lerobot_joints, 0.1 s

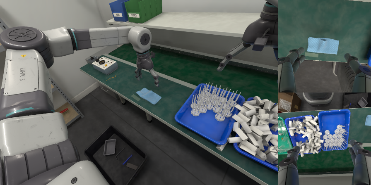R joints 105 -1 -63 75 82 -116 -16, 630 72 275, 0 0 -100, 0 100 0, 126, tips 0 -75 146, 12 74 147, -12 74 147. L joints -24 116 26 90 -70 74 -77, 575 455 119, 0 0 -100, 2 -100 0, 104, tips 0 61 145, 12 -60 147, -12 -60 147. Torso joints 143. Camera 209 65 552, 43 58 -69, 67 -72 -19
{"right_j1.pos": 105.4, "right_j2.pos": -0.5, "right_j3.pos": -63.4, "right_j4.pos": 74.9, "right_j5.pos": 82.5, "right_j6.pos": -115.6, "right_j7.pos": -16.3, "right_grip.pos": 100, "right_thumb_x.pos": 0.0, "right_thumb_y.pos": -74.9, "right_thumb_z.pos": 145.6, "right_index_x.pos": 11.5, "right_index_y.pos": 73.6, "right_index_z.pos": 146.7, "right_middle_x.pos": -11.5, "right_middle_y.pos": 73.6, "right_middle_z.pos": 146.7, "left_j1.pos": -24.0, "left_j2.pos": 116.0, "left_j3.pos": 25.6, "left_j4.pos": 90.1, "left_j5.pos": -69.9, "left_j6.pos": 74.1, "left_j7.pos": -77.4, "left_grip.pos": 83, "left_thumb_x.pos": 0.0, "left_thumb_y.pos": 61.4, "left_thumb_z.pos": 145.5, "left_index_x.pos": 11.5, "left_index_y.pos": -60.4, "left_index_z.pos": 146.9, "left_middle_x.pos": -11.5, "left_middle_y.pos": -59.9, "left_middle_z.pos": 147.1, "t1.pos": 143.2}

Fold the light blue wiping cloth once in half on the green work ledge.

{"right_j1.pos": 105.6, "right_j2.pos": -0.5, "right_j3.pos": -63.3, "right_j4.pos": 74.9, "right_j5.pos": 82.5, "right_j6.pos": -115.8, "right_j7.pos": -16.2, "right_grip.pos": 100, "right_thumb_x.pos": 0.0, "right_thumb_y.pos": -74.9, "right_thumb_z.pos": 145.6, "right_index_x.pos": 11.5, "right_index_y.pos": 73.6, "right_index_z.pos": 146.8, "right_middle_x.pos": -11.5, "right_middle_y.pos": 73.6, "right_middle_z.pos": 146.8, "left_j1.pos": -17.8, "left_j2.pos": 112.2, "left_j3.pos": 25.6, "left_j4.pos": 92.8, "left_j5.pos": -72.2, "left_j6.pos": 79.9, "left_j7.pos": -76.6, "left_grip.pos": 100, "left_thumb_x.pos": 0.0, "left_thumb_y.pos": 71.4, "left_thumb_z.pos": 146.5, "left_index_x.pos": 11.5, "left_index_y.pos": -73.4, "left_index_z.pos": 147.0, "left_middle_x.pos": -11.5, "left_middle_y.pos": -70.8, "left_middle_z.pos": 147.0, "t1.pos": 141.7}
